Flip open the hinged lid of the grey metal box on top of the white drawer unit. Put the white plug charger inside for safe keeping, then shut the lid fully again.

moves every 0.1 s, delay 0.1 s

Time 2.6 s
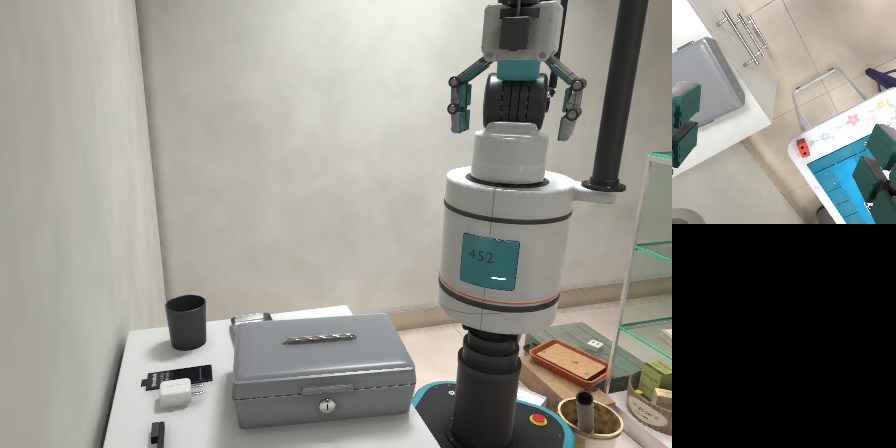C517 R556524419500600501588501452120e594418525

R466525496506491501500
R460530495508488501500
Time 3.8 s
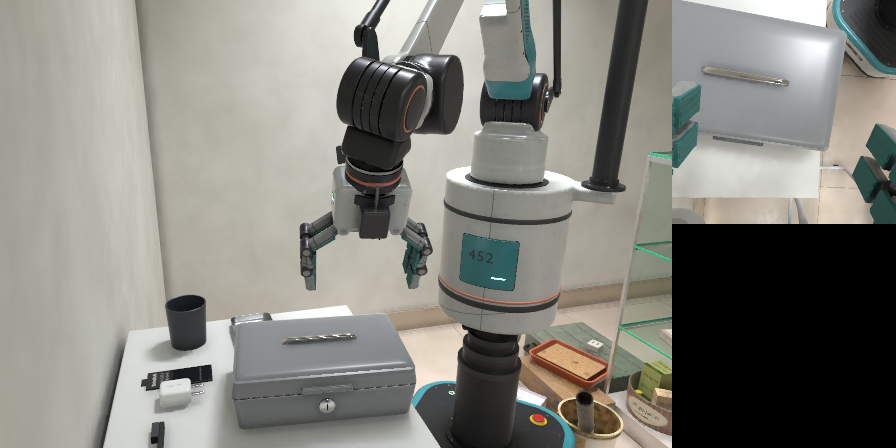C517 R506570406495593538599501510120e562451474

R476521495502496499500
R484513497
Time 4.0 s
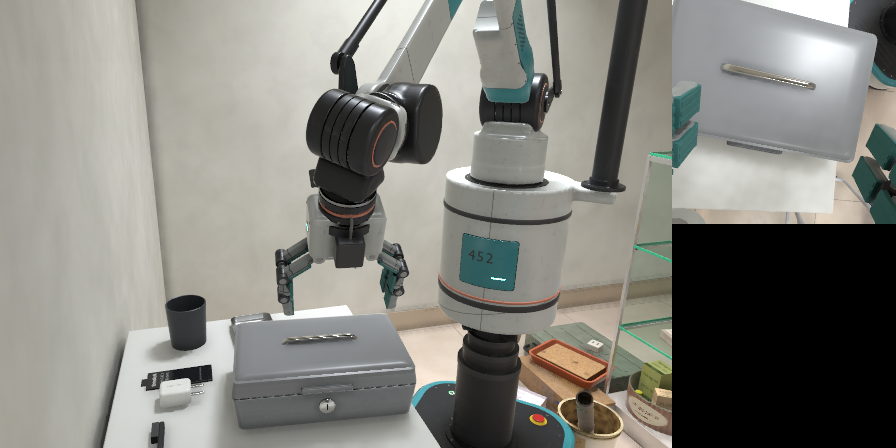C517 R499576405495591541599499514120e557460469

R492505499
R497501500
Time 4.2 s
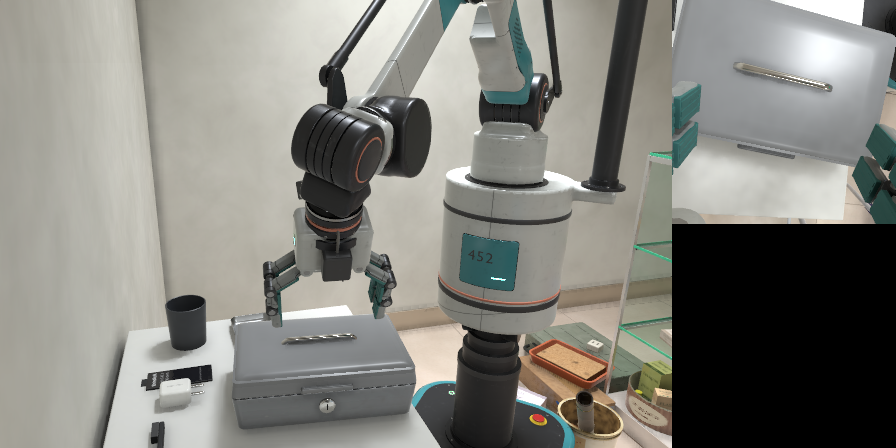C517 R497579404495591541599499515120e554464468

hold
hold
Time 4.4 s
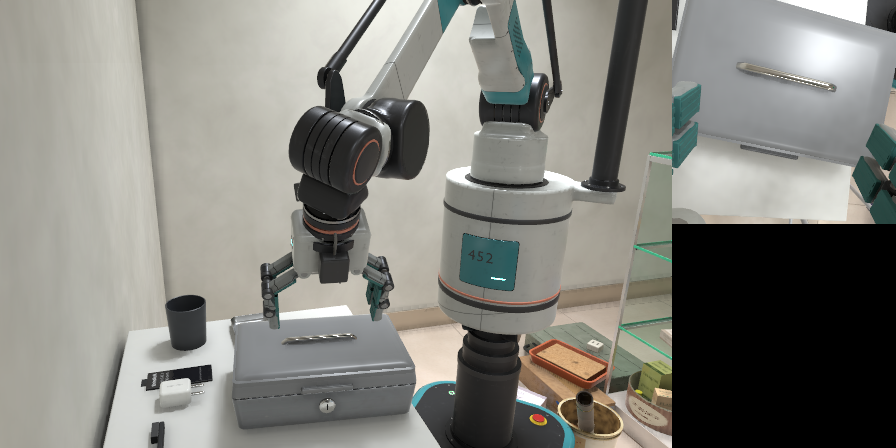C517 R496579404495591540599499515120e554465467

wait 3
R501497502
hold
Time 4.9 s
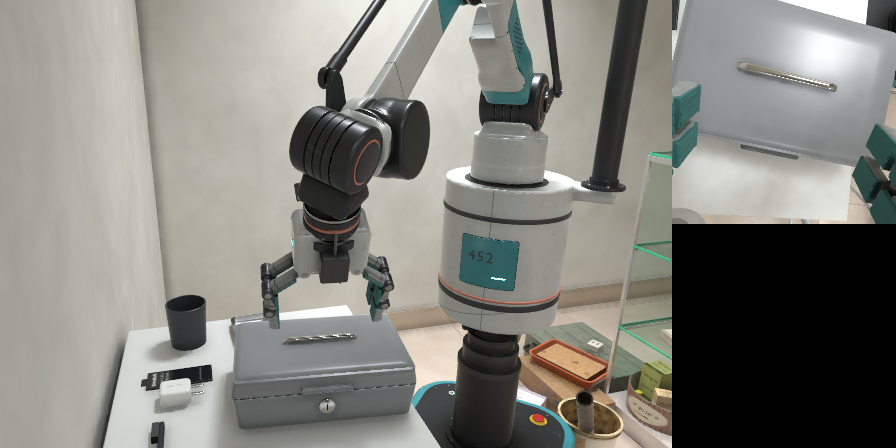C517 R496579404494591540599499515120e554464467

hold
hold
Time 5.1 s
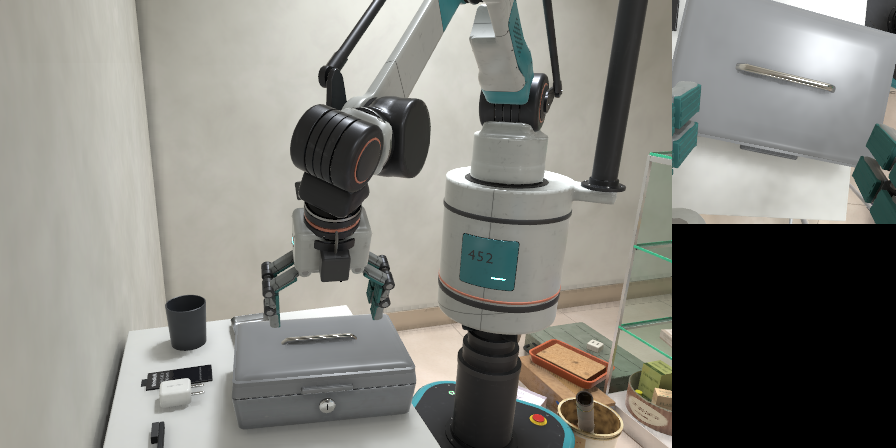C517 R496579404494591540599500515120e554464468

R500500496500500500465
R501501490
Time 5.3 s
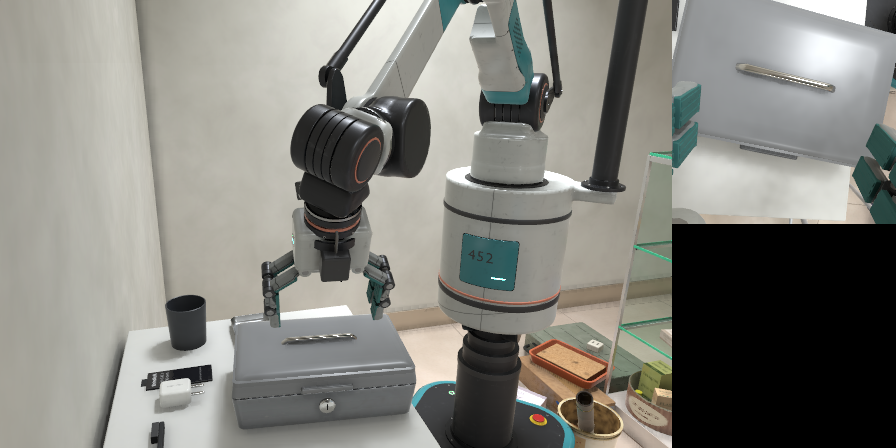C517 R496579404494591540599500515120e554464468

R503504482
R504509476
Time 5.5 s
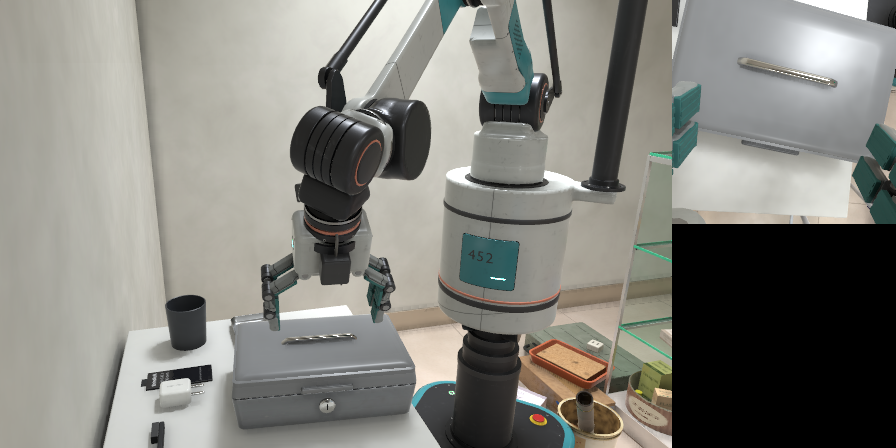C517 R497579402494591540599499515119e554466466

R505517472
R505525473
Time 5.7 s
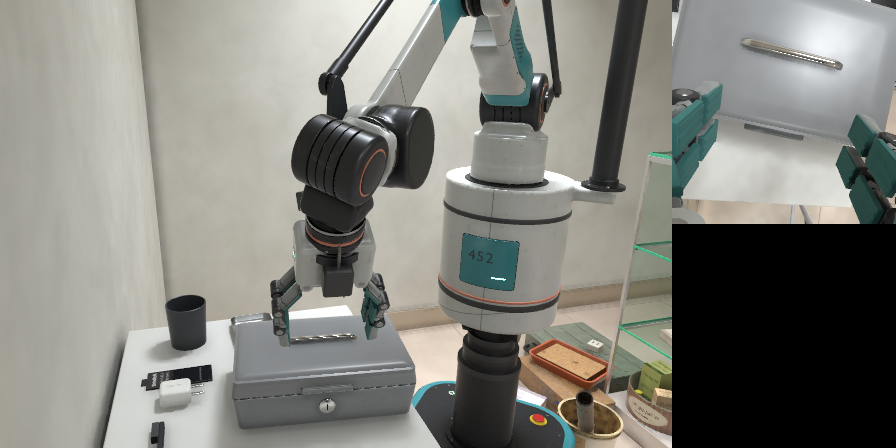C517 R497581396495591540599499515090e554471463

R503531482
R501533493499501501500
